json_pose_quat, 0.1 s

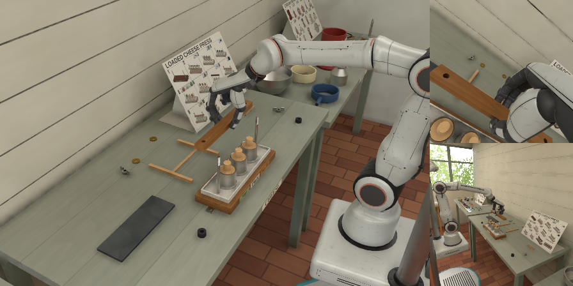R 550 -57 1052, 2 0 -100, 100 -9 2, 28, tips 21 43 176, 33 92 177, 9 92 177, -14 60 80, -31 59 72. Camera 95 1032 1772, 34 -75 -56, -91 -41 0
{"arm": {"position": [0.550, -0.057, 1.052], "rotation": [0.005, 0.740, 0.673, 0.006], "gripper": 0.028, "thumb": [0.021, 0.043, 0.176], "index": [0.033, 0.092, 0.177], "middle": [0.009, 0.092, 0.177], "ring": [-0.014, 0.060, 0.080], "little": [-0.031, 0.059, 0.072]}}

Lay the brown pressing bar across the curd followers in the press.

{"arm": {"position": [0.513, -0.054, 1.047], "rotation": [-0.003, 0.739, 0.673, 0.000], "gripper": 0.014, "thumb": [0.024, 0.068, 0.168], "index": [0.032, 0.081, 0.174], "middle": [0.008, 0.080, 0.173], "ring": [-0.015, 0.060, 0.080], "little": [-0.030, 0.059, 0.072]}}
